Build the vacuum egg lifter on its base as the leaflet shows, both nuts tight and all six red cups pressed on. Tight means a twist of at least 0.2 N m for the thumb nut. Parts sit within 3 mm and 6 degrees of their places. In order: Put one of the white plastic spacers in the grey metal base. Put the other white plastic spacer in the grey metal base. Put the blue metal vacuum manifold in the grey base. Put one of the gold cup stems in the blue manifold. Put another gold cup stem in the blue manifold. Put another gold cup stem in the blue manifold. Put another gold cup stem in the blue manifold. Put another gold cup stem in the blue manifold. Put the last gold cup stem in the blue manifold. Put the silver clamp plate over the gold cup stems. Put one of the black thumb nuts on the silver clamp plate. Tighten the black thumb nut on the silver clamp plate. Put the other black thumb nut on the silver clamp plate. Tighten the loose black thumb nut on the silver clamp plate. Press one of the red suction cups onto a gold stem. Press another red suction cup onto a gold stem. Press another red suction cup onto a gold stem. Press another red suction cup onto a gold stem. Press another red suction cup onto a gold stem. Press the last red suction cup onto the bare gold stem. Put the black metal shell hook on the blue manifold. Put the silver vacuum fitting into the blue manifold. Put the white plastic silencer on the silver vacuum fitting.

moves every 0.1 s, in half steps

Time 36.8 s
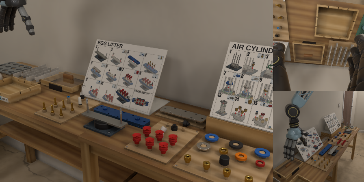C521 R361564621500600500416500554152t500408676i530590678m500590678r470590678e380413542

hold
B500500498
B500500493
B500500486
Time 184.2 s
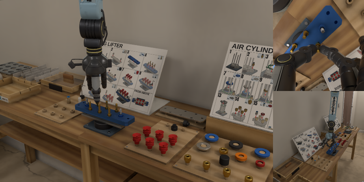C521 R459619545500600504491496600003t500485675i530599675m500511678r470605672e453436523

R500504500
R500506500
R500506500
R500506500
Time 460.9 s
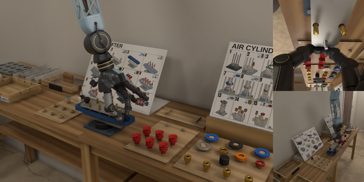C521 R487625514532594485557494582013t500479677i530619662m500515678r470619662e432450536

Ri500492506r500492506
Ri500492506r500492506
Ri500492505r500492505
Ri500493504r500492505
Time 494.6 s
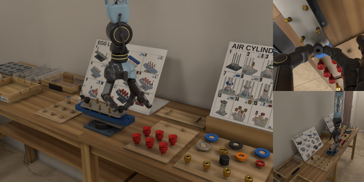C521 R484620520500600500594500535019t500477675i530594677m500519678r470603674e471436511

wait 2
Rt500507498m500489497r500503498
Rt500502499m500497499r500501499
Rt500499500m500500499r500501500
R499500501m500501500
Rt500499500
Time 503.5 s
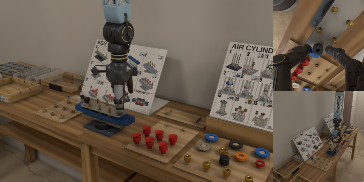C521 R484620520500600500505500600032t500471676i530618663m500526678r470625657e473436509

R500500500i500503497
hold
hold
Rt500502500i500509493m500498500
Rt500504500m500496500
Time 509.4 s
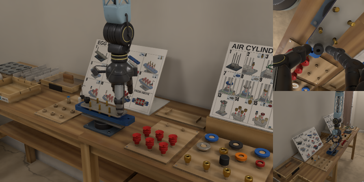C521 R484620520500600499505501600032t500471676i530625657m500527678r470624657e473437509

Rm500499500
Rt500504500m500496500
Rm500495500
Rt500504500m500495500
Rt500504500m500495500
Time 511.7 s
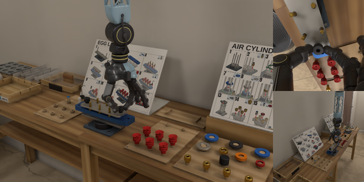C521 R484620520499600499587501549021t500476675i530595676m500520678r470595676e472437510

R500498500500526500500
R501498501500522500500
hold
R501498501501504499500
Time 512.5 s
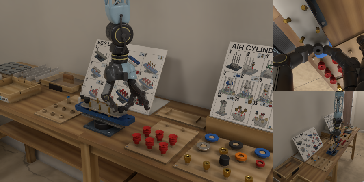C521 R484620520500600500594500534021t500476675i530595676m500520678r470595676e471437510

Rt500504499m500494498
Rt500499500m500501500
hold
Rt500499500
Rm500501500
Rt500498500m500502500
Rt500497500m500503500
R500500500
Ri500511494m500503500r500511494
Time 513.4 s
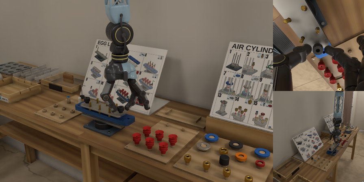C521 R484620520500600500594500534030t500471676i530595676m500525678r470595676e471436510

R500500500i500520489r500519489
R500500500500490500500i500520488r500520488
R500500500500478500500i500517488r500518488
R499500499500462500500i500511492
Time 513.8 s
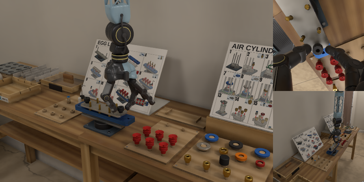C521 R484620520500600500589500545032t500471676i530619662m500526678r470619662e472437510

R499498499500448500500i500507494r500507494
R500498500500438500500i500503497
R499500501500434500500i500501499r500503498
R499502501500432500500i500505496
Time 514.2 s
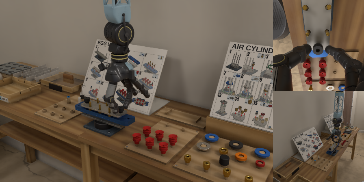C521 R484620521500600500560500580032t500471676i530621661m500526678r470625657e472436510

R500500500500432500500i500505496
R501500499500436500500
R500500500500442500500
R500500500500454500500
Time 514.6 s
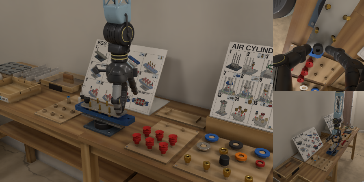C521 R484620521500600500517500598032t500471676i530623658m500526678r470624658e473437509

R500500500500466500500
R500500500500482500500
R500500500500494500500i500502498
hold
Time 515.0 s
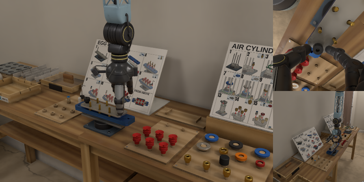C521 R484620521500600500505500600032t500471676i530623659m500526678r470623658e473437509

hold
Rt500503500i500502498m500497500
Rt500505500m500495500
Rm500495500
Rt500505500m500495500
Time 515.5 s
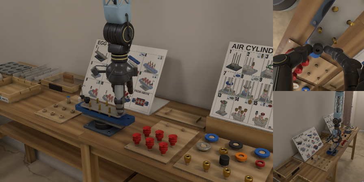C521 R484620521500600500506500600024t500475676i530622659m500522678r470623658e473437509

Rt500500501m500495500
Rt500499500m500495500
R500500500500504500500t500504499i500502498m500495498
R500500500500512500500t500509497i500499501m500490496r500498502
R499500499500522500500t500513495i500495504m500484493r500493505
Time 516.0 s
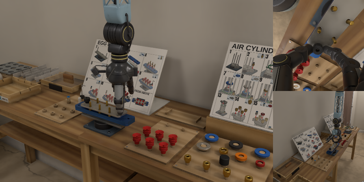C521 R484620521500600500510500600020t500476676i530621660m500519678r470623659e473437509

R499500499500532500500i500492506m500484493r500490508
R500500500500542500500t500512496i500491507m500483493
R500498500500548500500i500492506r500492506
R500498500500548500500i500492505r500492505
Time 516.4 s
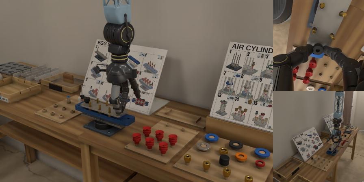C521 R484620520500600500538500592018t500477675i530612667m500519678r470613667e473437509

R500498500500548500500i500495503r500492505
R500498500500550500500i500496502r500493504
R499498501500550500500i500494503r500493504
R499498501500550500500
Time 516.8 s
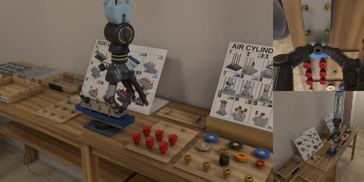C521 R484620520500600500569500572018t500477676i530604672m500519678r470603673e472437510

R497498500500548500500i500494503r500495502
R497498500500544500500i500494503r500496502
R499498501500538500500
R499498501500530500500i500496502r500496502
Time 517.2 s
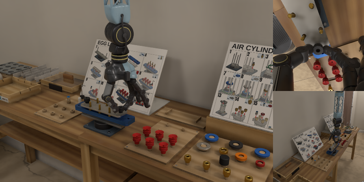C521 R484620520500600500589500546018t500477675i530597675m500519678r470598675e472437510

R499498501500524500500
R499500501500516500500
R499498501501508501500
R499498501
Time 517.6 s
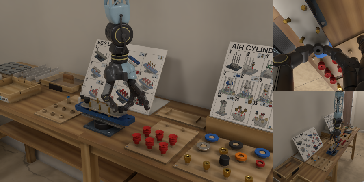C521 R484620520500600500594500534018t500477676i530595676m500519678r470595677e472437510

hold
hold
Rt500507498m500490497
Rt500501500m500498500
Rt500499500m500501500
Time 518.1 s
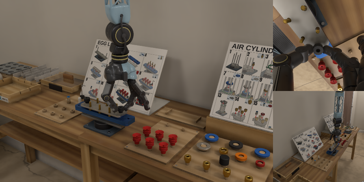C521 R484620520500600500594500534020t500476676i530595676m500520678r470595677e472437510

hold
Rt500499499m500500499
Rm500500499
Rt500496500m500503500
Rt500495500i500513493m500506500r500513493
Ri500517491r500517491
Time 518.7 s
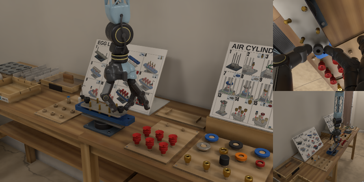C521 R484620521499600500594500534028t500472676i530598675m500524678r470598675e472437510

Rt500499500i500518489m500503500r500517490
R500500500500496500500i500513491r500514490
R500500500500484500500r500511492
R500500500500470500500i500506495r500510492
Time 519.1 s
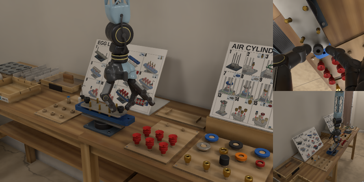C521 R484620521499600500592500539032t500471675i530617664m500527678r470618663e472437510

R500500500500454500500i500505496
R500500500500442500500i500505496
R500498500499434499500
R501498499499432499500i500504496r500501499
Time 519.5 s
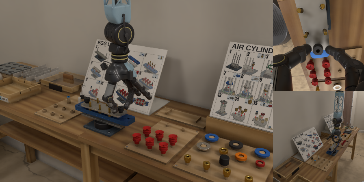C521 R484620521500600500569500572032t500471675i530622660m500527678r470624658e472437510

R500500500500432500500
R499500499500434500500i500502498
R500500497500438500500
R500500500500446500500
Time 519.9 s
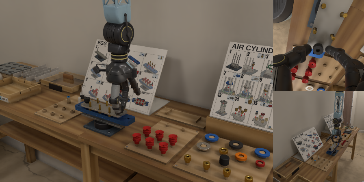C521 R484620520500600500526500596032t500471675i530624657m500527678r470623658e473436509

R500502500500460500500r500502498
R500502500500474500500
R500500500500488500500
hold
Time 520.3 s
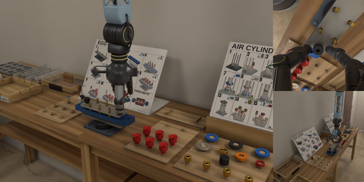C521 R484620520500600500505500600032t500471675i530625657m500527678r470623659e473437509

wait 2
Rt500502500m500498500r500502498
Rt500504500m500495500
hold
Rt500504500m500495500
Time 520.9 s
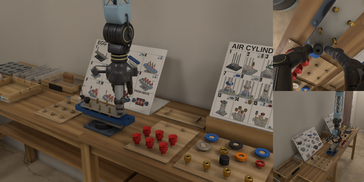C521 R484620520500600500505500600026t500474675i530625657m500523678r470622659e473437509

Rt500499500m500495500
Rt500499500m500499500
Rt500504499i500498502m500494498r500502498
Rt500509497i500493506m500488495r500498502
Rt500512496i500493506m500483493r500494505
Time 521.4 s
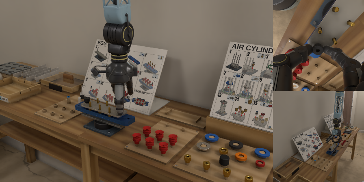C521 R484620521500600500505500600021t500475675i530621660m500520678r470620661e473437509

Ri500492506r500492506
R500498500500504500500i500492506r500492506
R500498500500512500500i500492506r500495504
R500498500500522500500i500492505r500498501
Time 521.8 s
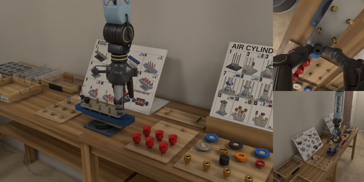C521 R484620521500600500511500599021t500476675i530611668m500520677r470609670e473437509

R500498500500532500500i500492505
R500498500500542500500i500492505r500499501
R500498500500548500500i500492505r500495503
R500498500500550500500
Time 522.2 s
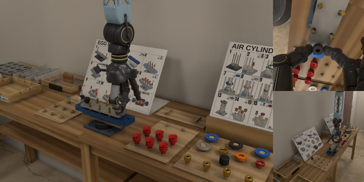C521 R484620521500600500542500591021t500476675i530601674m500520677r470605672e473437509

R500498500500550500500i500496502m500484494r500498501
R500498500500550500500r500498501
R500498500500548500500
R500498500500548500500i500498500r500497501
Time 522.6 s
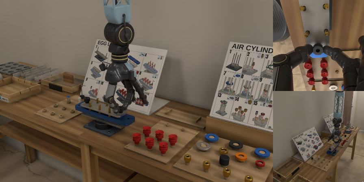C521 R484620520500600500569500573020t500476675i530598675m500520677r470603673e472437510

R500498500500548500500
R499498501500544500500i500497501r500497501
R499498501500538500500r500496502
R500498500500532500500r500495502
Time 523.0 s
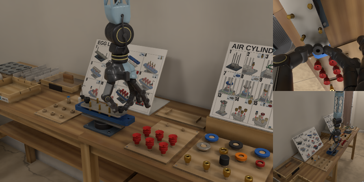C521 R484621520500600499590500544020t500476675i530595676m500520677r470598675e472437510

R500496500500524500500
R500496500500516500500
R499498501500508500500
hold
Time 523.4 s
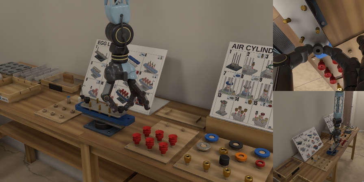C521 R484620520500600499594500534021t500476675i530595676m500520677r470595676e471437510

hold
Rt500506498m500490497
Rt500501500m500498500
Rt500499500m500501500
R500498500
Rt500499499m500500499
Rt500499500m500501500
Rt500497500m500503500
hold
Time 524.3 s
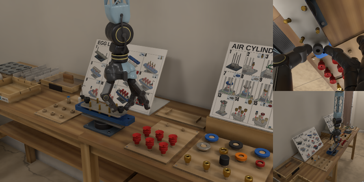C521 R484620521500600499594500534027t500473675i530595676m500523678r470595676e471437510

Rt500498500i500505497m500503500r500505497
Ri500516491r500516491
R500500500500496500500i500520488m500502500r500520488
R500500500500486500500i500517489r500517490
